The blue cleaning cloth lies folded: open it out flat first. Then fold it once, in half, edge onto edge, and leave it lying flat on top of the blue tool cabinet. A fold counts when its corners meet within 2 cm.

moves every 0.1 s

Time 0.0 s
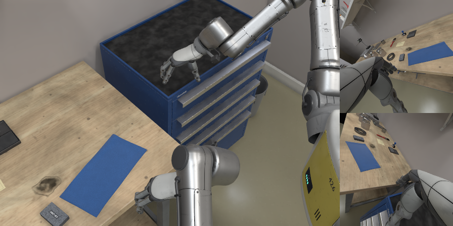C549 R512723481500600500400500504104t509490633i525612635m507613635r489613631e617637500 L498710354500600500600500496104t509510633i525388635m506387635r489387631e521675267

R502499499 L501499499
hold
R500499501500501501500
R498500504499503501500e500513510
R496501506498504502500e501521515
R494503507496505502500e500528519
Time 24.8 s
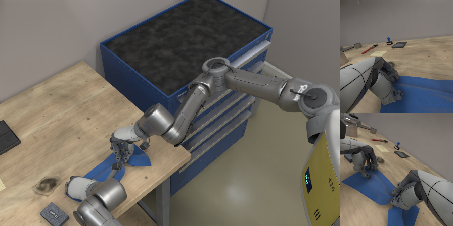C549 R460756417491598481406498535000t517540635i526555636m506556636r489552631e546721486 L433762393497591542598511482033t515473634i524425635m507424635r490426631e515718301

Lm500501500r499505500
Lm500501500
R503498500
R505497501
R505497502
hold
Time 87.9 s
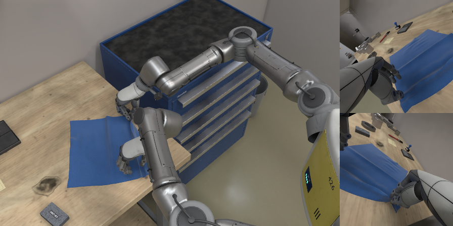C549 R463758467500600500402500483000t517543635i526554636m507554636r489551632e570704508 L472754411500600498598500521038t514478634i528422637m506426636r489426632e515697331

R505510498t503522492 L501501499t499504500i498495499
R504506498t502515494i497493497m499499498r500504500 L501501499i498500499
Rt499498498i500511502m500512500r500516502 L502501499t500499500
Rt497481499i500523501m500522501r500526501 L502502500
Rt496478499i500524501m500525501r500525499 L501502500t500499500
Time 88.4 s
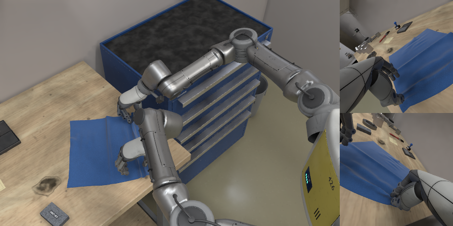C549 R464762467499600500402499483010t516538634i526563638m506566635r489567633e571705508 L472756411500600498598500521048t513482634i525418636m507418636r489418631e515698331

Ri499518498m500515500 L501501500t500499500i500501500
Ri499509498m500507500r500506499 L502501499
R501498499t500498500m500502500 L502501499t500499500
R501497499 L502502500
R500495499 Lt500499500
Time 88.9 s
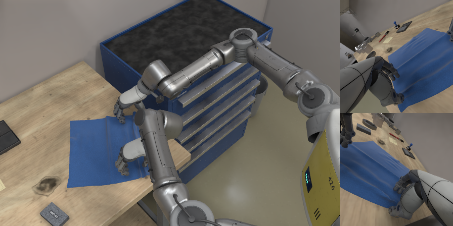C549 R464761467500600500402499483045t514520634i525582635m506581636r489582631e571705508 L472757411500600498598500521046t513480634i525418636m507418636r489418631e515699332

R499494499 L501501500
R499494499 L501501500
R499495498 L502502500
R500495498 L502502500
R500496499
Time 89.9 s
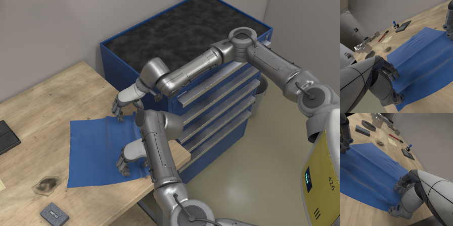C549 R463759467500600500402499483045t514520634i525581635m506581636r489582631e570704508 L472759412500600498598500520045t514480634i525419636m507419636r489419631e515700332

R500503499t500504500i500498500m500498500r500496500 L504505498t500493499i499504499m500503499
R501506499t501509498i500495499m500497499 L502506499t500499500i500501500m500501500
R501507500t500501500i500498500m500499500 L501507500t500495499i500504499m500502499
R501506500t500503500i500497500m500498500 L501506499t500502500i500500501m500501500
R501504499t499497501i500501500m500499500 L501504499i500499500m500500501
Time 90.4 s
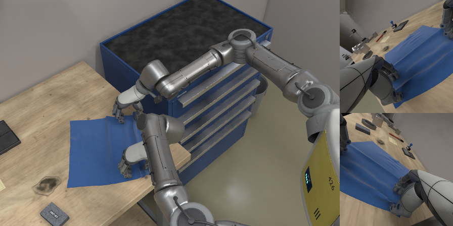C549 R463762467500600500402499483034t515526634i525576635m506577635r489578631e569706508 L473763412500600498599500517037t514475633i525422635m506421635r489420631e516702331

R501503498i500501500 L501503498m500499501
Li500499500
Rm500501500
Rt500498500 L501501499t500500501
Le501505502
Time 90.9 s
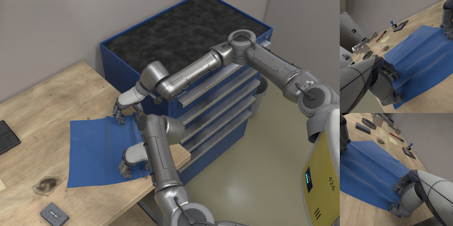C549 R463763467500600500402499483036t514525634i525577635m506577635r489578631e569707507 L473763412500600498599501517040t514477634i525421635m507421636r489420631e516702331

hold
Rt500498500 Lt500501500m500500499
Rt500500501i500499500m500499500r500498500 Lt500499500i500501500m500502499r500502500
Rt500501500r500496500 L500501499t500496500r500505500
R500500499t500506499i500497500m500498500r500495500 L499501499t501491499i500504500m500502500r500506500
R498500499t501511498i500495499m500497499r500496500 L498501498t501487498i499506499m500503500
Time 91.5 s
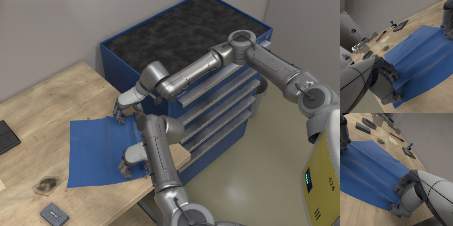C549 R462763467500600500402500483033t515527634i525576635m506576635r489574631e569707507 L473763412500600498599500517035t514474634i525423635m506423635r489425631e516703331

R498500499t501511498i500494499m500497499r500497500 L498501498t501489498i499506499m500504500r500503500
R499500499t500508498m500497499r500498500 L499501498t500492498i500505499m500504500r500503500
R499499499501500500500t500505499i500496500m500497500r500497500 L499500498t500495499i500504500m500503500r500503500
R499499498t499503499 L499500498t499497500i500504500m500503500r500503500
R499499498t499502500m500498500r500498500 L499500498t499497500r500503500
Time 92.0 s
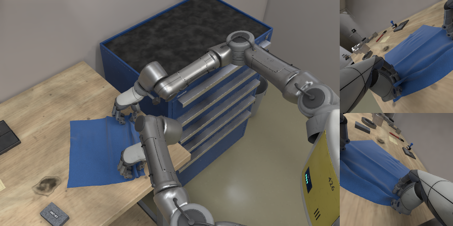C549 R461763467500600500402500483015t517539632i525569634m506571634r489569631e568707507 L471763412500600498599500517016t517461632i524431634m506428635r489430631e516703331

R499499499t499502500i500498500m500498500r500498500 L499500499t499497499i500503499m500503499r500503500
R499499499t499503500i500498500m500498500r500498500 L499500499t499496499i500503500m500503500r500503500
R498499499t499503500i500498500m500498500r500498500 L499500499t499497499
Rt499503500i500498500m500497500r500497500 L498500498t499498500i500502500m500502500r500502500
R499499498500500499500t499503499i500498499 L498500498t499498500i500502500m500502500r500502500
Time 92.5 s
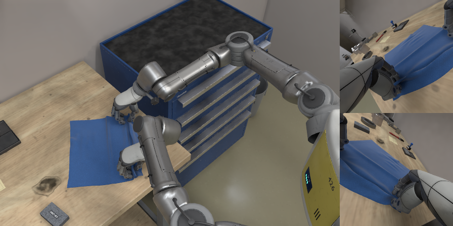C549 R460763467500600500402500483009t517541632i525565634m506568634r489567631e567707506 L470763412500600498599500517008t517458631i524435634m506432634r489434631e516703331

R498499498t499503499i499497499m500497500r500497500e495498497 L498500498t499498500m500502500r500502500
R498499498t499503499 Lt499498500i500501500m500502500r500502500
Rt499502500 L499500498t499498499i500501500r500502500
R500499499t499502500m500499500r500499500 Lt499498499i500501500m500501500r500502500
Rt499501500i500499500 Lt499498499m500501500
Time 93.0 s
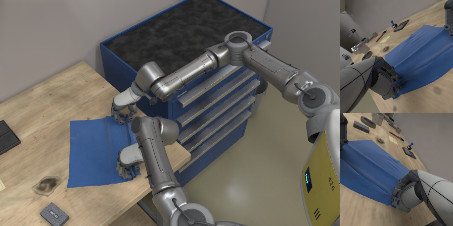C549 R459763466501600500402501483003t518545632i524562633m506565634r489563631e566707505 L469763411500600498599500517002t518455631i524439633m506436634r489437631e516702331

Rt499502499m500499500r500499500 Lt499498500
Rt499502499i500498500m500499500r500498500 L501499499t499498500
Rt499502500m500499500 Lt499498500r500501500
Rt499501500 Lt499498499i500501500m500501500
Rt499502500m500499500 Lt499497499r500501500
Rt499502500i500498500r500499500 Lt499497499r500501500
Rt499502500m500499500 Lt499497499m500501500
Rt499502499i500497500m500498500r500499500 Lt499497499i500502500
Rt499503499r500499500 Lt499497499
R501499499t499503499i500497499m500498500r500498500 Lt499497499m500501500
Rt499503499i500497499 Lt499497499r500501500
Rt500504499 Lt499496499
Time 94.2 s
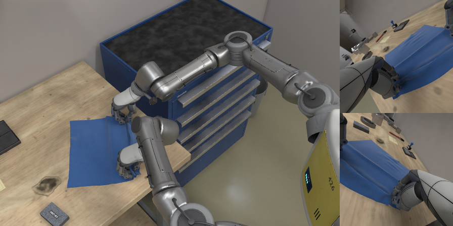C549 R459763466501600500402501483000t518546632i524560634m506561634r489558631e566707505 L469763411500600498599500517000t518455632i524439634m506437634r489440631e516702331

R501498499t500504499 L501499499t500496499
R501495499t500504499m500499500 L500496499t500496499m500502500
R500491498t500504499i499496499r500499500 L500491499t500496499i500503500r500501500
R498486498t500504499m500498500 L499486498t500496499i500503499
R497482498t500504499 L498482498t500496499i499504499r500501500
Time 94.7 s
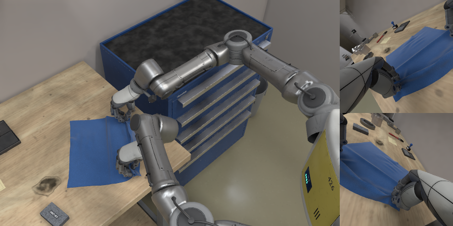C549 R458759466501600500402501483000t518547632i524561635m506559634r489557631e565705505 L468760411500600498599500517000t518454632i525439634m506439635r489441631e515701331

R496480498t500505498i500495498r500499500 L496480498t500495499m500502500r500501500
R496480498t500505498m500499499 L496481498t500495499
R498486499t500505498 L497487498t500495498m500502499r500501500
Rt500505499i499495499 Lt500494498i500505499m500502499r500502500
Rt500504499 Lt500494498
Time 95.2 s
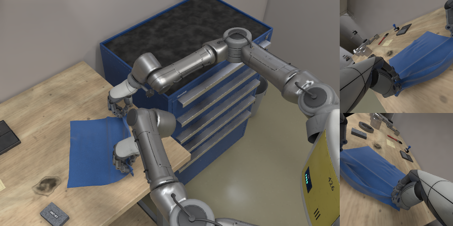C549 R457753466501600500402501483000t518548632i525559635m506559634r489556631e564702505 L466753411500600498599500517000t518454633i525439635m506440634r489443631e515696331

Rt500504499 Lt500494498
Rt500504498m500498500r500499500 Lt500494498i499505498
Rt500505498 Lt500494498m500502499
Rt500504498 Lt500494498
Rt500505499 Lt500494498
Rt500504499 Lt500494498
Rt500505498i499495498r500499500 Lt500494498
Rt500505498m500499500 Lt500494498
Rt500505498 Lt500494498
Rt500505498 Lt500494498
Rt500505498 Lt500494498
R500493498500501501500t500505498 L500493498501500500500t500494498
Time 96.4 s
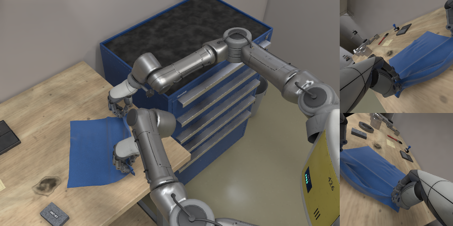C549 R457753466501600500402501483000t518549632i524559635m506557634r489555631e564702505 L466753411500600498599500517000t518454633i525439635m507440634r489444631e515696331

R499480497499502501500t500505498 L497480496502501501500t500494498e499497496
R499467496499504502500t500505498 L494467494503502502500t500494498
R499458496499506503500t500505498 L493459492503502503500t500494498
R501456496499506503500t500505498 L495456491503503503500t500494498
R504456495499507503500t500505498r500501500 L498457491503504503500t500494498
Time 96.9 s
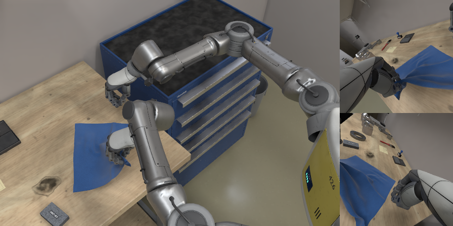C549 R456734465496600498400496492000t518549632i524559635m506557634r489555631e564696505 L463735408496600503599504513000t518454633i525439635m507440634r489444631e513689325

R509459493499508502500t500505498 L501459490502506504500t500494498
R515459492499508503500t500505498 L503460489502508505500t500494498
R522461492499508503500t499499501i500498500m500501501 L505460489502509505500t500494498e499488478
R526462491499509503500t499498501i500499500e511483505 L506463489502510504500t500494498e499489480
R526466491500508502500m500501500 L506466490502509504500t500494498e500489481
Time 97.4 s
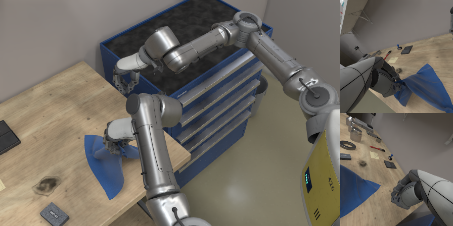C549 R465714461490599497401490508000t518547633i525559635m506558635r489556631e568687508 L464714403488599508599512498000t518454633i525439635m507440634r489444631e512680314

R523470491500506502500i500498499 L506470490502507504500t500494498
R522476491499505502500t500504499i499496499m500499499 L508476490502506504500t500494498
R521477491499505502500t500508497i499494498m500498499 L510478491502505504500t500494498
R521479490499504501500t500506498i499495499 L512479491503505503500t500494498
R520481491500503500500t499500500i500499499m500500501 L512481492502504502500t500494498
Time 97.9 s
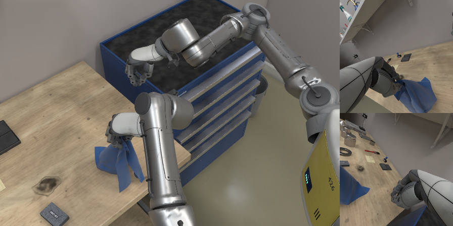C549 R476702457486599497402486517000t518548633i525558635m506557634r489556631e574680510 L468702399482597514597519488000t518454633i525439635m507440634r489444631e513674304

R516483492500502500500 L510484493502503502500t500494498
R511486495500502500500i500498499 L507485495t500494498
R507488497 L504488498t500494498
R505489498500501500500 L502489499t500494498
R502491499 L501492499t500494498
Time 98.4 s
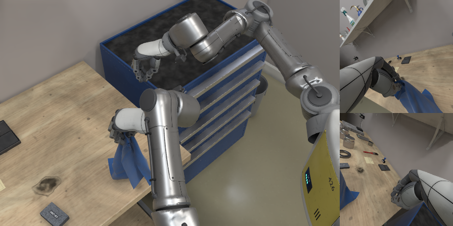C549 R480695455485599498403486520000t518546633i525558635m506557635r489556631e575677510 L471696398481597515597521487000t518454633i525439635m507440634r489444631e513671301

R499496499t500501500 L499497499t500494498
R495503499t500501500 L495503499t500494498
R488511501 L488511501t500494498
R482517502 L482517502t500494498
R481518502 L482518502t500494498
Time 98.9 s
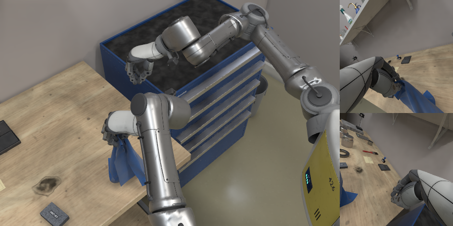C549 R474700456486599498403486520000t518546634i525558635m506557635r489556631e572680509 L464701399482597515597520487000t518454633i525439635m507440634r489444631e513673302

R490511501 L490511500t500494498
L498502499t500494498
Lt500494498e499505503
Lt500494498
Lt500494498
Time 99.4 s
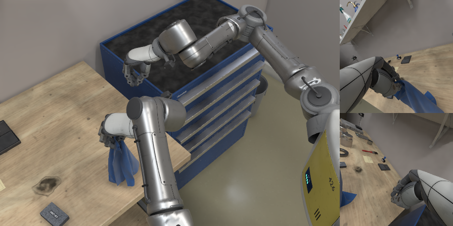C549 R473702456485599498403486520000t518546634i525558635m506557635r489556631e571682508 L463702399481597515597521487000t518454633i525439635m507440634r489444631e513676303

Lt500494498
Lt500494498
Lt500494498
Lt500494498
Lt500494498
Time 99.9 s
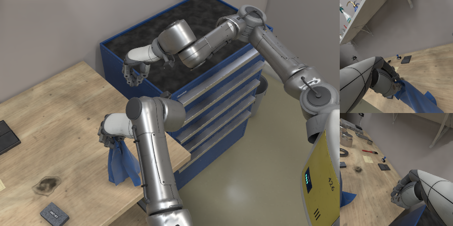C549 R472702456485599498403486520000t518546634i525558635m506557635r489556631e571682508 L463703399481597515597521487000t518454633i525439635m507440634r489444631e513676303

Lt500494498
Lt500494498
Lt500494498
Lt500494498
Lt500494498
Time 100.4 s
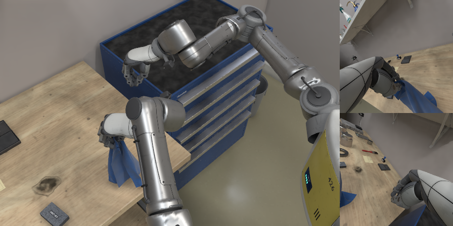C549 R472702456485599498403486520000t518546634i525558635m506557635r489556631e571682508 L463703399481597515597521487000t518454633i525439635m507440634r489444631e513676303

Lt500494498
Lt500494498
Lt500494498
Lt500494498
Lt500494498
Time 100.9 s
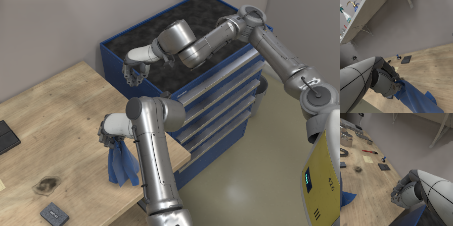C549 R472702456485599498403486520000t518546634i525558635m506557635r489556631e571682508 L463703399481597515597521487000t518454633i525439635m507440634r489444631e513676303

Lt500494498i499506498
Lt500494498
Lt500494498
Lt500494498
Lt500494498
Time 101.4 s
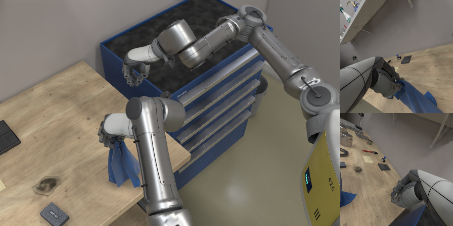C549 R472702456485599498403486520000t518546634i525558635m506557635r489556631e571682508 L463703399481597515597521487000t518454633i525439635m507440634r489444631e513676303

Lt500494498
Lt500494498
Lt500494498
Lt500494498
Lt500494498
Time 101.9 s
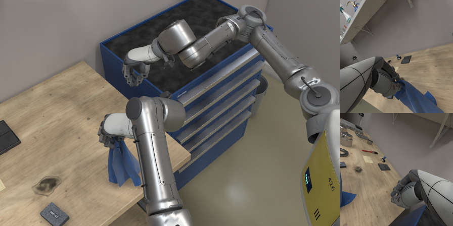C549 R472702456485599498403486520000t518546634i525558635m506557635r489556631e571682508 L463703399481597515597521487000t518454633i525439635m507440634r489444631e513676303

Lt500494498
Lt500494498
Lt500494498
Lt500494498
Lt500494498
Lt500494498
Lt500494498
Lt500494498
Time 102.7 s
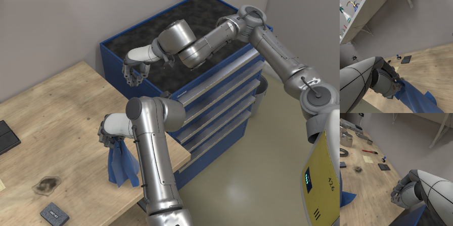C549 R472702456485599498403486520000t518546634i525558635m506557635r489556631e571682508 L463703399481597515597521487000t518454633i525439635m507440634r489444631e513676303

Lt500494498
Lt500494498
Lt500494498
Lt500494498
Lt500494498
Lt500494498
Lt500494498
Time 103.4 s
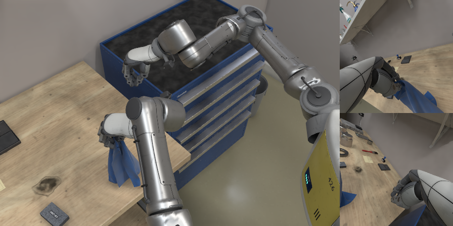C549 R472702456485599498403486520000t518546634i525558635m506557635r489556631e571682508 L463703399481597515597521487000t518454633i525439635m507440634r489444631e513676303

Lt500494498
Lt500494498
Lt500494498
Lt500494498
Lt500494498
R503501497499501501500 Lt500494498
R506506492496504503500t499498500i499500500m500501500r500503500 Lt500494498
R509511488494507505500t499495500i500502500m500503500r500505500 Lt500494498
R511515486492508507500t498491500i500506500m500507500r500509500 Lt500494498
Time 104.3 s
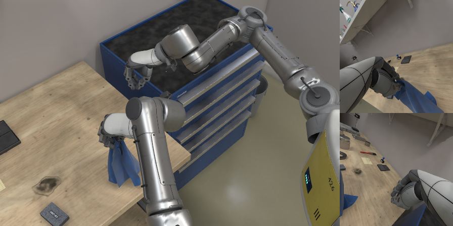C549 R474705454481598494405483526000t518544634i525559635m506558635r489558631e572684509 L463703399481597515597521487000t518454633i525439635m507440634r489444631e513676303

R512517484490509508500t499495500i500503500m500503500r500504500 Lt500494498
R513519482489510508500t499495500i500504500m500504500r500505500 Lt500494498
R513520480489511508500i500503500m500503500 Lt500494498
R513521479489512509500t499494500i500506500m500506500r500506500 Lt500494498
R513521479489512509500t499497500i500503500m500503500r500503500 Lt500494498
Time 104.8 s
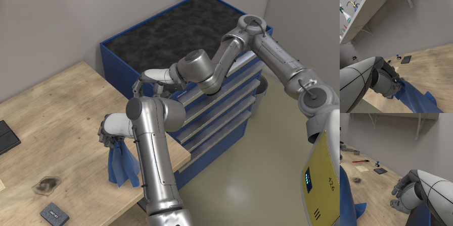C549 R480715444463591481415476548014t516536634i525566635m506566635r489567631e574694511 L463703399481597515597521487000t518454633i525439635m507440634r489444631e513676303

R511521479489511509500t499495500i500505500m500505500r500505500 Lt500494498
R510520478489511508500t499495500i500505500m500505500r500505500 Lt500494498
R509520477489511508500 Lt500494498
R508520477489511509500e485540484 Lt500494498
R508521476489511509500 Lt500494498
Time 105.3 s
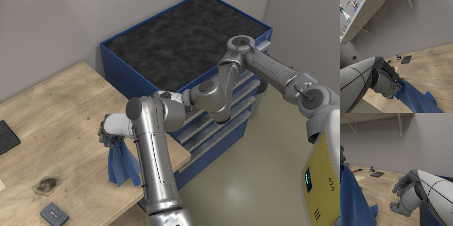C549 R484725433444578472432476569027t515529634i525572635m506572635r489573631e568714506 L463703399481597515597521487000t518454633i525439635m507440634r489444631e513676303

R508521475489511508500 Lt500494498
R507521474489511508500 Lt500494498
R506520474490511509500 Lt500494498
R506520474490511509500 Lt500494498
R505519474490510508500e493547462 Lt500494498
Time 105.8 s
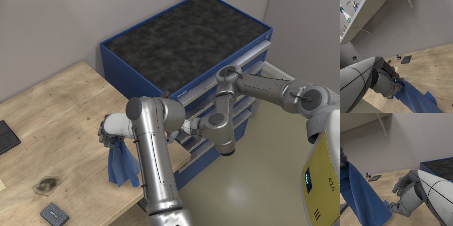C549 R487736420427562471451482585027t515529634i525572635m506572635r489573631e561738490 L463703399481597515597521487000t518454633i525439635m507440634r489444631e513676303

R503518475490510508500e498550458 Lt500494498
R502517475491510508500e502548456 Lt500494498
R500515476491509507500e504543456 Lt500494498
R498514476491508507500e507538456 Lt500494498
R496513476492508507500e507534456 Lt500494498
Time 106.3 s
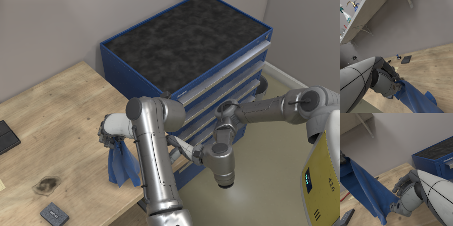C549 R486744408415546475468493595027t515529634i525572635m506572635r489573631e563762468 L463703399481597515597521487000t518454633i525439635m507440634r489444631e513676303

R495511477493508506500e508528458 Lt500494498
R494509481494506505500e509524462 Lt500494498
R496506487496504504500e509517473 Lt500494498
R499503494498502502500 Lt500494498
Lt500494498
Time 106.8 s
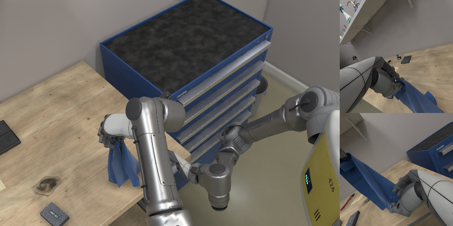C549 R483748400410538480478500598027t515529634i525572635m506572635r489573631e567773451 L463703399481597515597521487000t518454633i525439635m507440634r489444631e513676303

Lt500494498
Lt500494498
R501499499 Lt500494498
Lt500494498
Lt500494498
R497500498 Lt500494498
R492502497e501504492 Lt500494498
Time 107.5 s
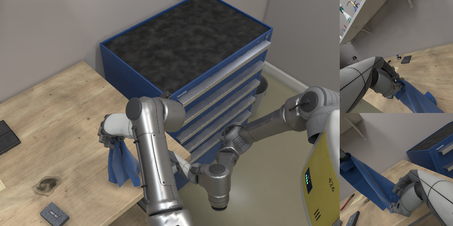C549 R483748400410538480478500598027t515529634i525572635m506572635r489573631e566773451 L463703399481597515597521487000t518454633i525439635m507440634r489444631e513676303

R488504496e505507486 Lt500494498
R486505495e506508483 Lt500494498
R485504495e505508482 Lt500494498
R486505496 Lt500494498
R488504497 Lt500494498
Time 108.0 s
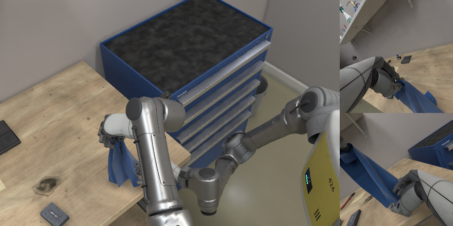C549 R475751398410538480478500598027t515529634i525572635m506572635r489573631e568776443 L463703399481597515597521487000t518454633i525439635m507440634r489444631e513676303

R491502497 Lt500494498
R496501498 Lt500494498
Lt500494498
Lt500494498
Lt500494498
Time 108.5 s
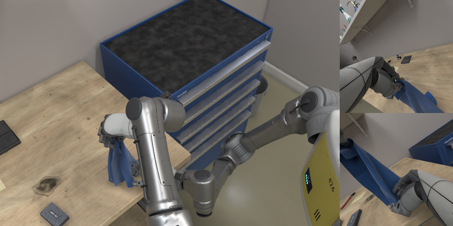C549 R472752397410538480478500598027t515529634i525572635m506572635r489573631e567776442 L463703399481597515597521487000t518454633i525439635m507440634r489444631e513676303

Lt500494498
Lt500494498
Lt500494498
Lt500494498
Lt500494498
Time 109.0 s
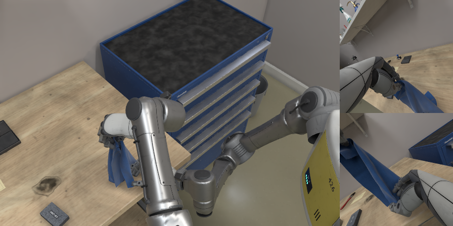C549 R472752397410538480478500598027t515529634i525572635m506572635r489573631e567776442 L463703399481597515597521487000t518454633i525439635m507440634r489444631e513676303

Lt500494498
Lt500494498
Lt500494498
Lt500494498
Lt500494498
Lt500494498
Lt500494498
Rt500502500i500499500m500497500r500497500 Lt500494498
Rt501504500i500497500m500495500r500495500 Lt500494498
Rr500495500 Lt500494498
